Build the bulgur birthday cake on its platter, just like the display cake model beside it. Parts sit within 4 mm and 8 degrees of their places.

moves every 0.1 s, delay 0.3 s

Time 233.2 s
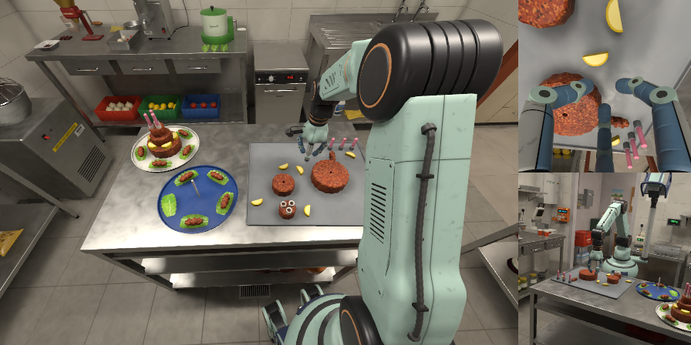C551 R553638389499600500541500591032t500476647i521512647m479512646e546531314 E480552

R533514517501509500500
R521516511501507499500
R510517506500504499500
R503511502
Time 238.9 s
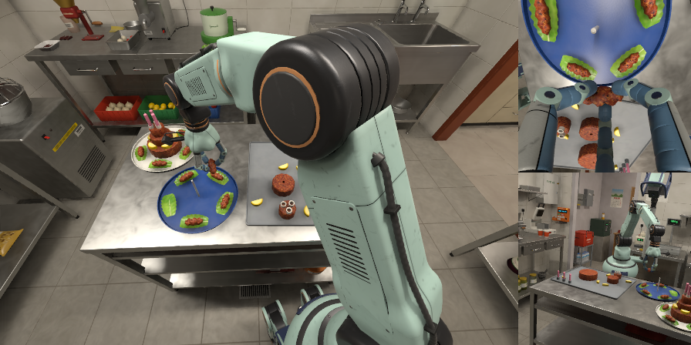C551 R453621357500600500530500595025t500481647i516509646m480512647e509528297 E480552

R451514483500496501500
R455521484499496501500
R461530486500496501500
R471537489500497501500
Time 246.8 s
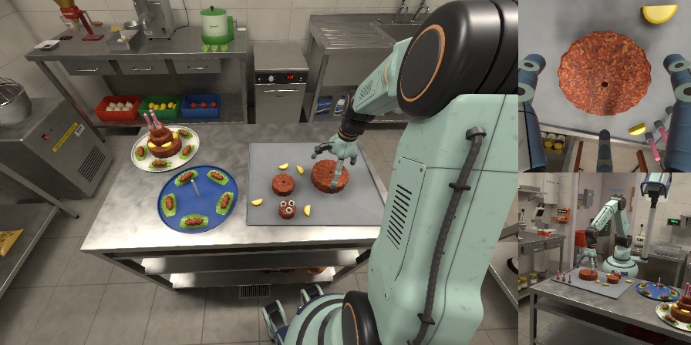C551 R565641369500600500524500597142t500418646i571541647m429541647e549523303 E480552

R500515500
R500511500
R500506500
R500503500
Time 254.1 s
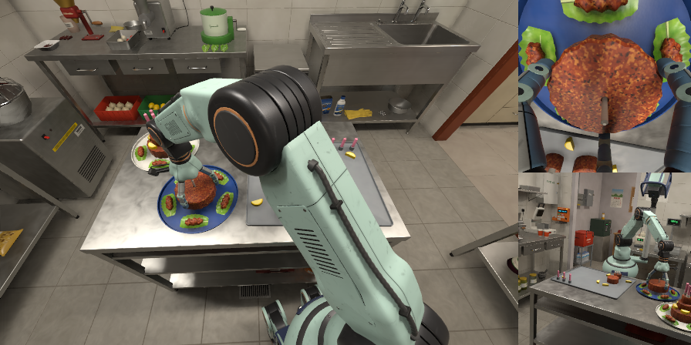C551 R442646352500600500524500597128t500429648i563536647m437536647e498538302 E480552

R501500500
hold
hold
R500498500
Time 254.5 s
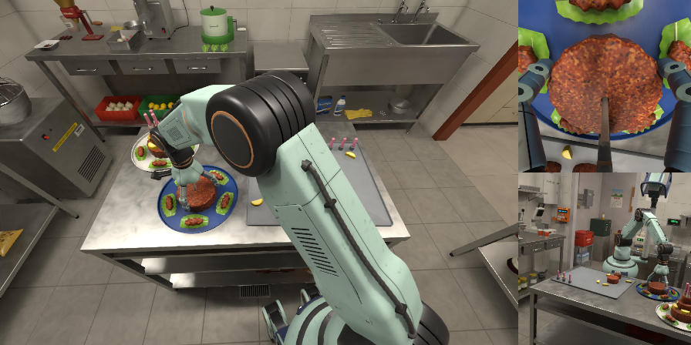C551 R442649351500600500524500597128t500429648i563536647m437536647e497540303 E480552

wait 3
R500500500500500500500t500511502i478490503m522490503
Rt500502500i496498501m504498501
Rt500498500i502501500m499501500
Rt500496500i503502500m497502500
Rt500494500i505503500m495503500
Rt500494499i505503500m495503500
Ri502502500m498502500
hold
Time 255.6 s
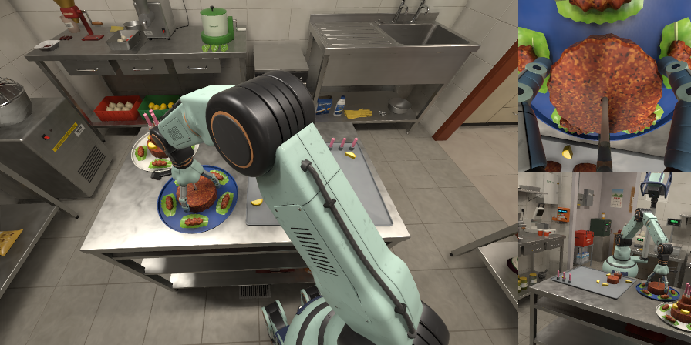C551 R442649352500600499524501597137t500424648i567538647m433538647e497540303 E480552

R501498500i499500500m501500500
R501494500
R501488500501500500500
R500481500
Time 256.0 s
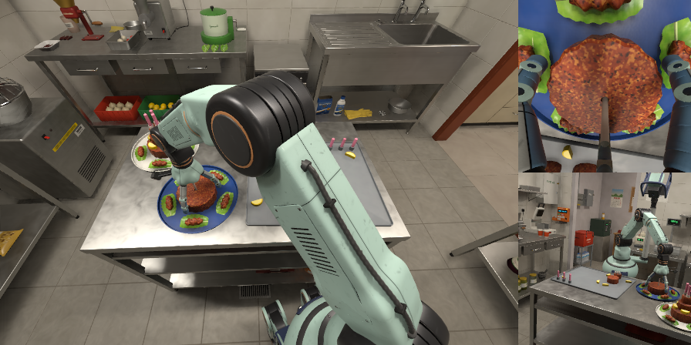C551 R442648351500600499524501597142t500420647i569540647m431540647e498539303 E480552

R500480499
R500487499
hold
hold
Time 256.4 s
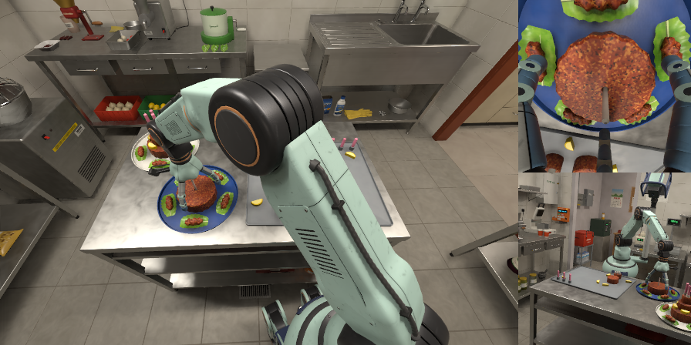C551 R443641351500600500524500597142t500420647i569540647m431540647e499536301 E480552

R508495503t500503500i498499500m502499500
R519490505t500512500i491494500m510494500
R533490510
R544494514500499500500t500510499i492495499m509495499
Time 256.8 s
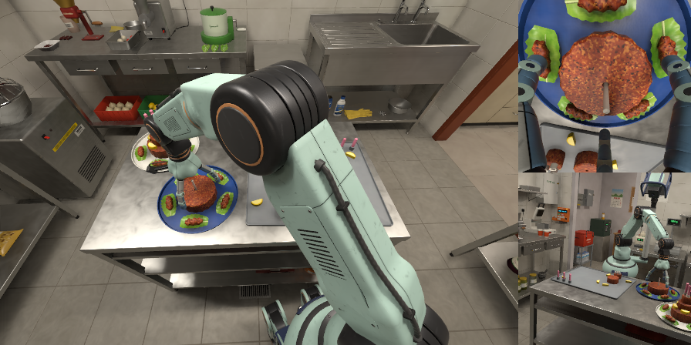C551 R444639352500600500524500597142t500421647i568540647m432540647e501535300 E480552

R551497517t500506499i492495499m509495499
R554499518t500505500i491495500m509495500
R554502517t500505500i490495500m510494500
R554504516500499499500t500506500i490494500m511494500
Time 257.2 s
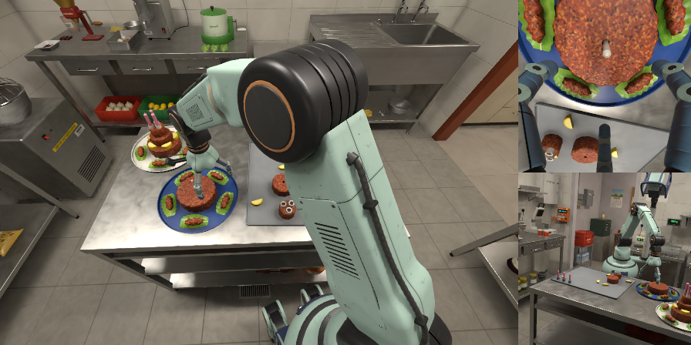C551 R461637357500600500523500597116t500434646i557533647m444533647e510529300 E480552

R552503517t500507500i490495500m510494500
R551502517t500508500i490494500m510494500
R552503517500499500500t500509500i490494500m510494500
R553504516t500509500i490494500m510494500
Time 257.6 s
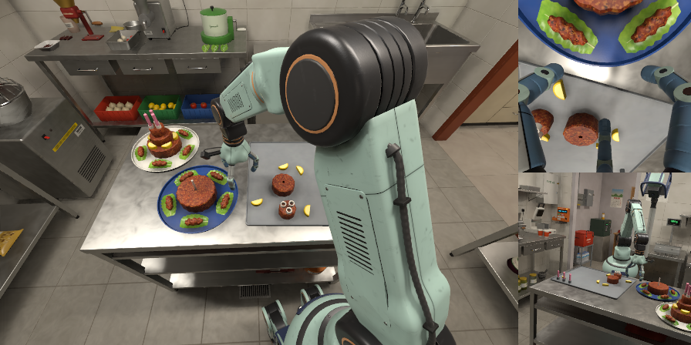C551 R485638364500600500522500598093t500441646i546526647m456526647e520526301 E480552

R554504515t500508500i490494500m510494500
R554504515500499499500t500511500i489494500m511494500
R554504516t500512500i489494500m509495500
R552506516t500512500i495497500m505497500
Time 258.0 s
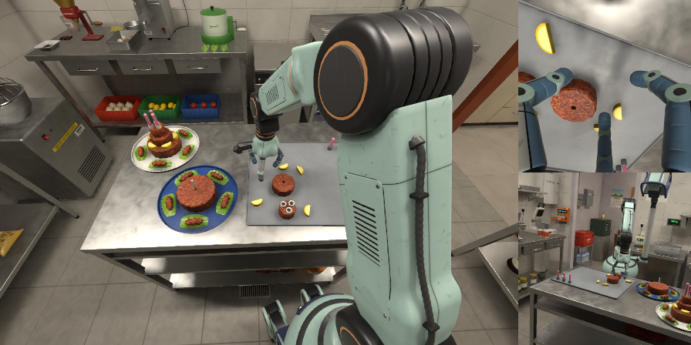C551 R508639371499600500521500598068t500451646i534520647m467519647e529525303 E480552

R546509515t500512500i496498500m503498500
R538512513500499499500t500502500i498499499
R527514509t500502499i494496498m506497498
R515514504t500504500i499499500m501500500
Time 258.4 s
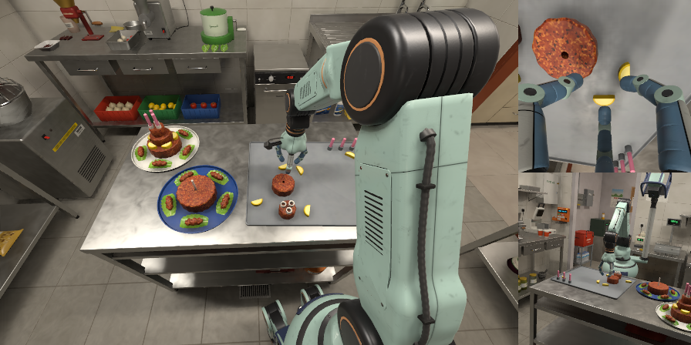C551 R532643378499600500520500598044t500467647i525515647m475514647e537527308 E480552

R506510501t500504499i497498499m503498499
Rt500503499i498499499m502499499
Rt500502500i501501500m498501500
Ri498499500m501499500
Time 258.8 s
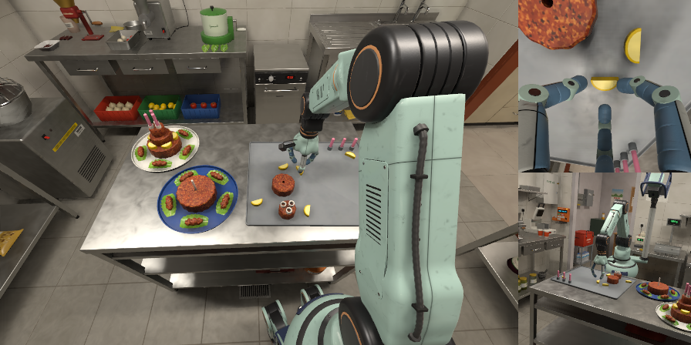C551 R538647379500600500519500598038t500470646i522513646m478513646e540530312 E480552

R499501500t500502500i498499500m502499500
R498507500500503500500
R498513500500505500500t500500501i503502501m497501501
R498515500500504500500t500500501m496502501
R499513500
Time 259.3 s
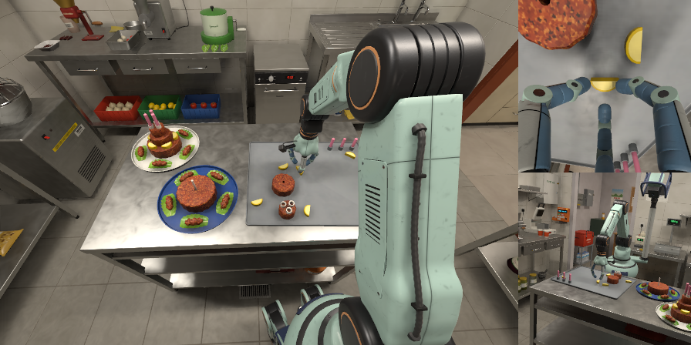C551 R538649380500600500522500598033t500473646i520511645m480512645e539530313 E480552

R500509500
R500506500
hold
hold
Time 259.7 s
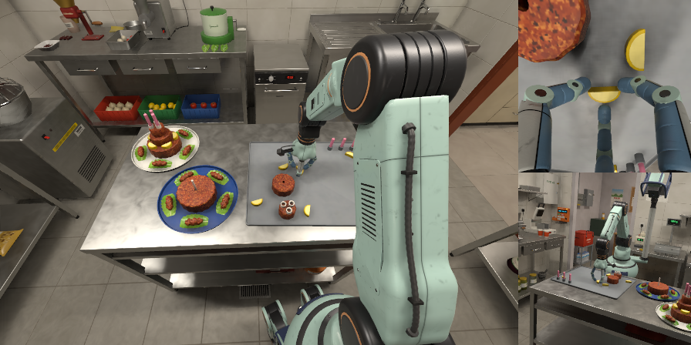C551 R538654379500600500524500597038t500472647i523514646m476513646e539533315 E480552

hold
Rt500505500i496498500m504498500
hold
Rt500505500i496497500m504498500
Rt500505500i496497500m504498500
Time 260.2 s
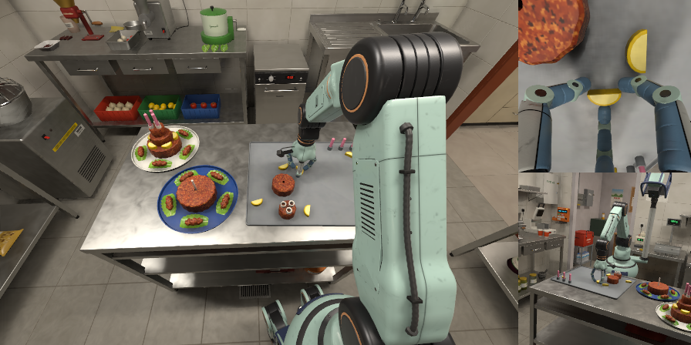C551 R537655379500600500524500597035t500475647i522513647m478513647e539533315 E480552

Rt500505500i496497500m504498500
Rt500505500i495498500m500500499
Rt500499500i495498500
Ri494497499m500500499
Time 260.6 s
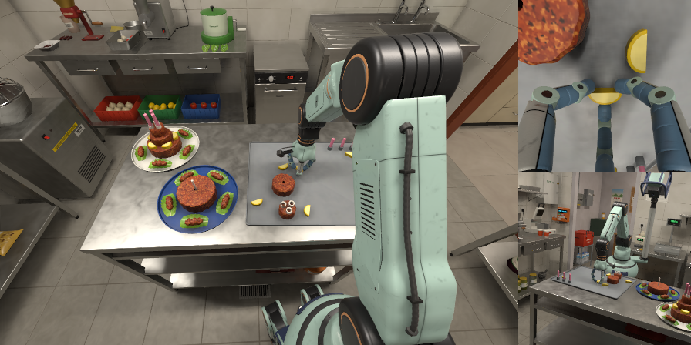C551 R537655379500600500524500597028t500479647i519510647m480512647e539533315 E480552

Ri494497500
Ri494497499m500501500
R499495500t500504499i496498498m504498499
R498486500t500505498i496499497m505498498
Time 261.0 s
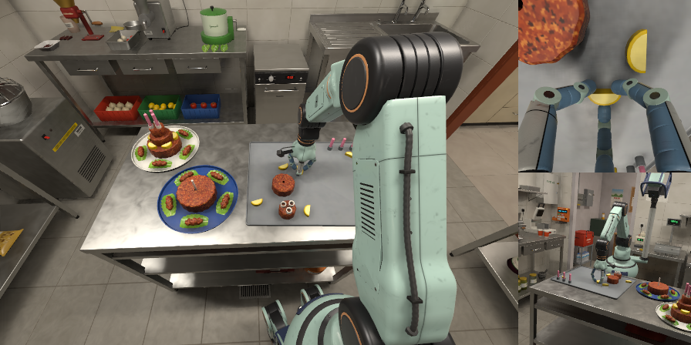C551 R537655379500600500524500597026t500479647i514507647m478512647e539533315 E480552

R491478498t500505498m505497498
R478473494
R466475490i497500499
R457479488
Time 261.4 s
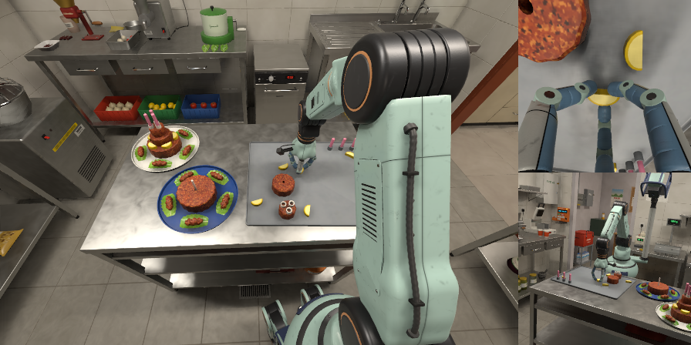C551 R536649379500600500524500597021t500482646i512506646m479512646e538530312 E480552

R452484487
R449487485
R448488484t500501500
R449490484
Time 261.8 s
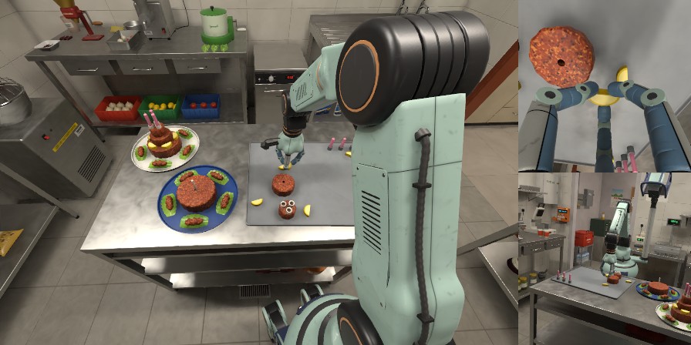C551 R518640375500600500524500597020t500483645i512506646m479511646e532526306 E480552

R449491484
R450492485
R450494484
R449496484
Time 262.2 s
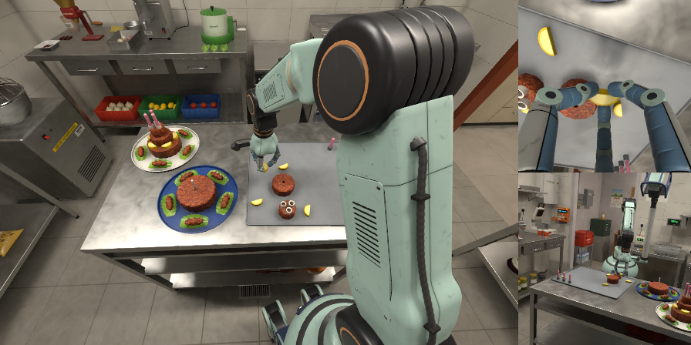C551 R493635367501600500524500597020t500483645i512506646m479511646e525524301 E480552

R448497484
R448498485
R453500486
R460504487500499501500
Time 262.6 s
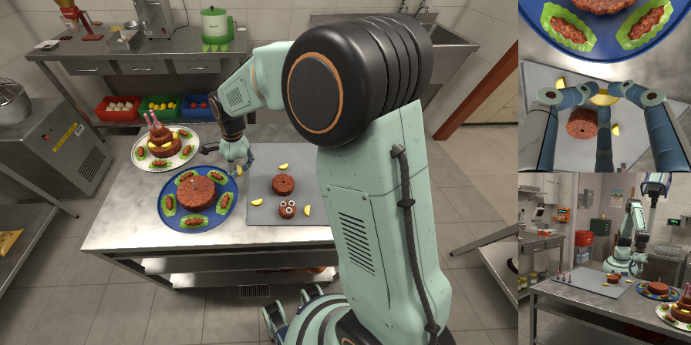C551 R470633360501600500524500597020t500483645i512506646m479511646e516526300 E480552

R470509490
R481513494
R490512498
R497506500
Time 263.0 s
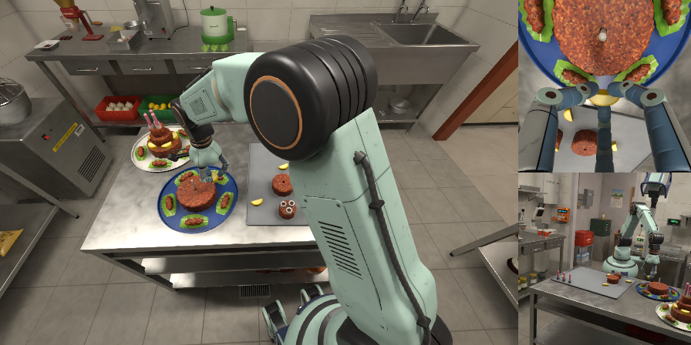C551 R455636356500600500523500597020t500483646i512506646m479512646e508530300 E480552

hold
hold
hold
R500502500500495500500
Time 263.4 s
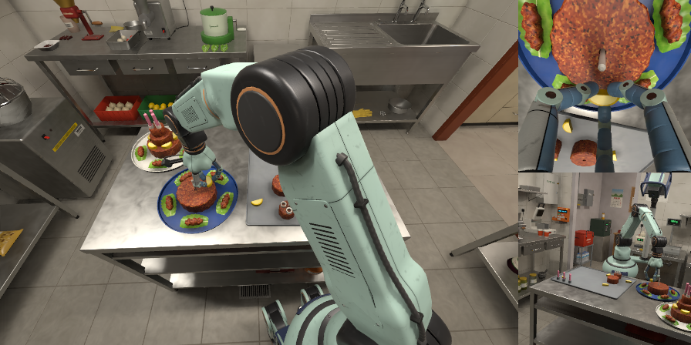C551 R453638355500600500523500597020t500483646i512506646m479512646e506532301 E480552

R500505501500491500500
R500506501500489500500
R500506501500489500500
R500506501500490500500
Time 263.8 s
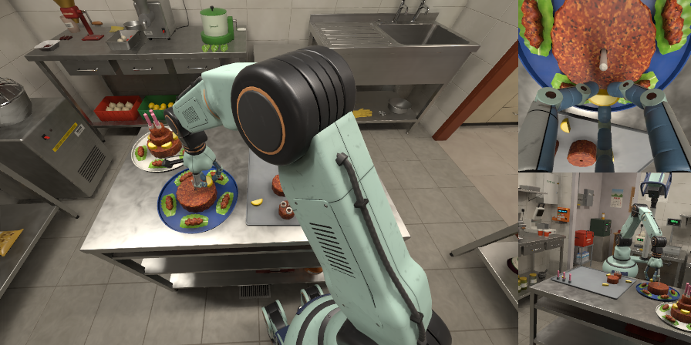C551 R453639356500600500517500599020t500483646i512506645m479512646e505533301 E480552

R500507501500492500500
R500506501
R500504500
R500502500
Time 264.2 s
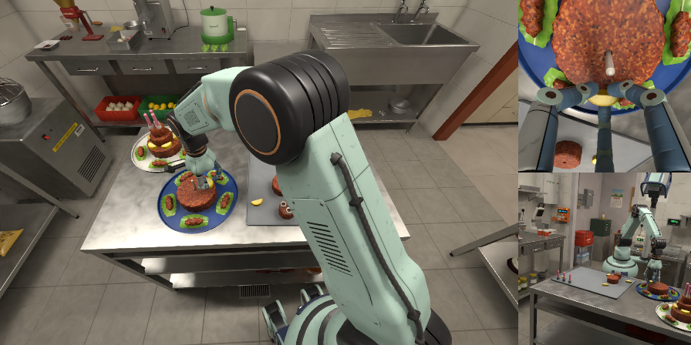C551 R453642356500600500501500600020t500483646i512506645m479512646e505534302 E480552

hold
hold
Ri498500499
Rt500499500i501502500m503498499
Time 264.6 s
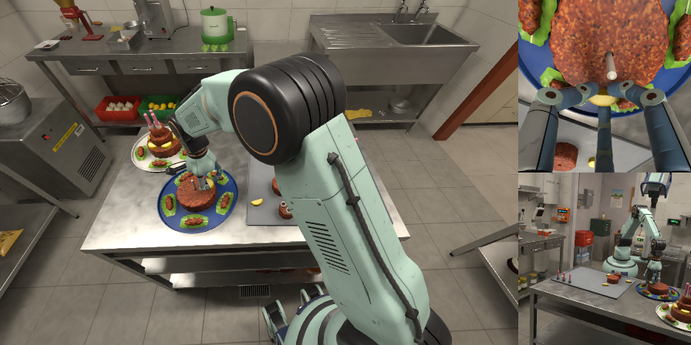C551 R453643356500600500501500600020t500483646i512506645m479512646e504534303 E480552

Rt500494501i506505501m501500500
Rt500492501i510507501m499501500
Rt500492501i510507501
hold
Rt500498500i503502500
hold
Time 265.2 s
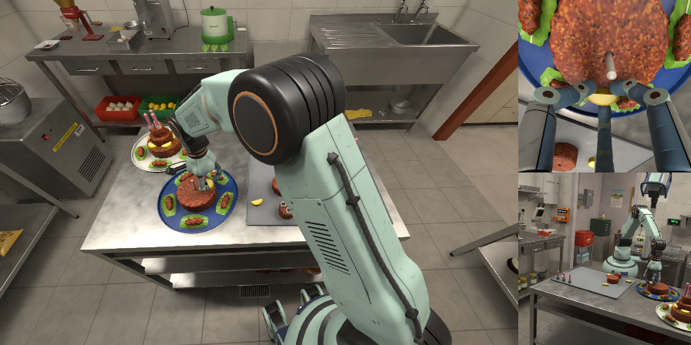C551 R453643356500600500501500600030t500477647i518510646m479513646e504534303 E480552

R501499499
R503490499
R508481498
R523483494500503500500
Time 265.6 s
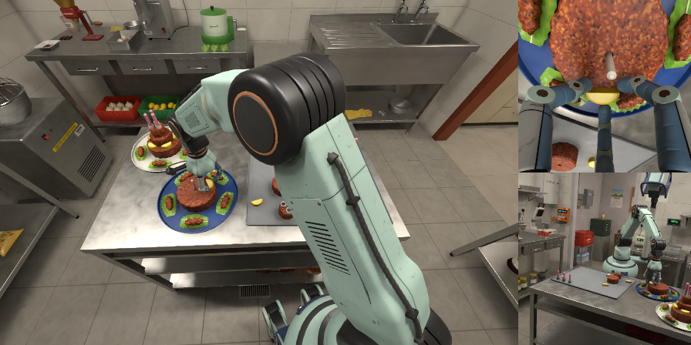C551 R453642356500600500501500600036t500474647i523513646m478513646e504534302 E480552

R539492490500506500500
R549501488500508500500
R551507486500509500500
R550510486500509499500
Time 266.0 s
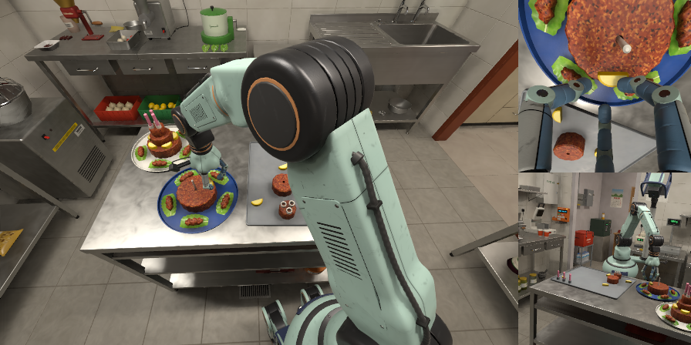C551 R463637353500600500506500600036t500474647i523513646m478513646e512527298 E480552

R548512486499508499500
R544512488499507499500
R538512491500506499500
R528513493500505500500
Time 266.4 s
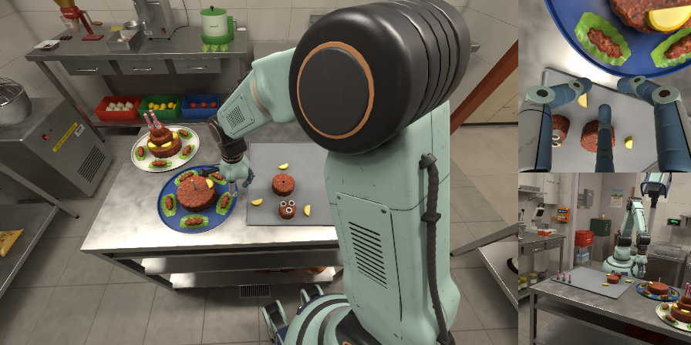C551 R484641347499600500519500598036t500474647i523513646m478513646e522520293 E480552

R517512496500504500500
R508508499
R502502500
hold
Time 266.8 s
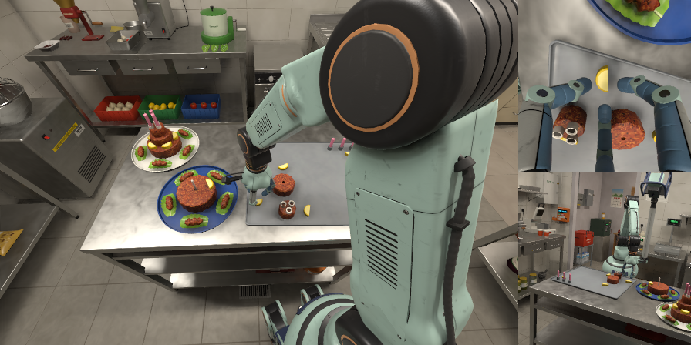C551 R497646344499600500526500597036t500474647i523513646m478513646e526519293 E480552

hold
R500507500
R501514500
R501516501
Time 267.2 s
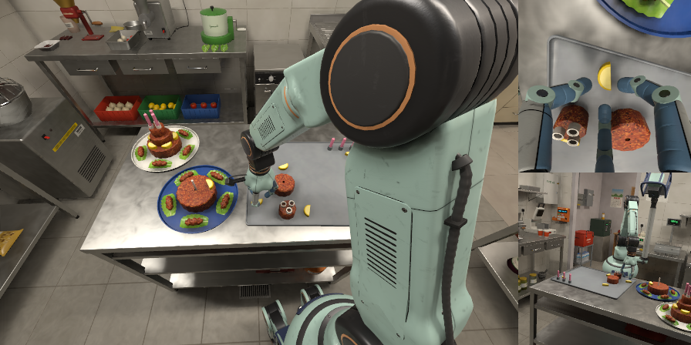C551 R498647344500600500527500596036t500474647i523513646m478513646e526519293 E480552

R501514500
R500510500
R500506500
R500503500
